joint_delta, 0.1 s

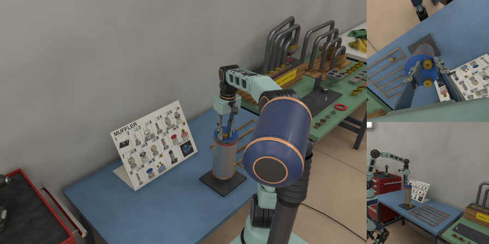R joints 50 8 23 99 -3 74 -12, 401 -213 312, 0 -1 -100, 25 97 -1, 33. Torso joints 278. Base. Camera -304 685 1144, 60 -56 -57, -68 -73 0

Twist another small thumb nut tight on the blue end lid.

R512502513499499502250500 B500500500
